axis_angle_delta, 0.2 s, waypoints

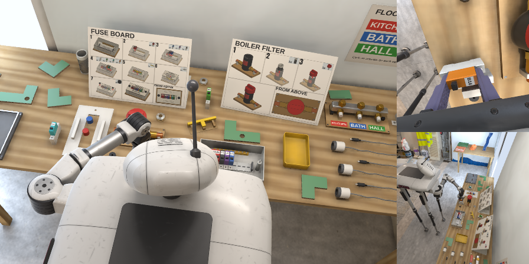R 541 169 920, 0 0 -100, 100 2 0, 44. Base. Camera -199 -62 2237, 56 3 -83, 12 -99 5

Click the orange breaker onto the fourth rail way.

position: 0.1 0.0 4.5; gripper: 3.4
base: 0.0 0.0 0.0
